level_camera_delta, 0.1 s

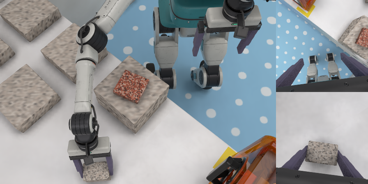R -168 954 123, 4 91 -40, -100 0 -9, 90. L 229 680 449, 0 100 0, -100 0 -6, 128. Camera 990, -2 91 41, 100 2 0

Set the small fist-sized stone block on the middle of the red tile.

R500500500500500500461
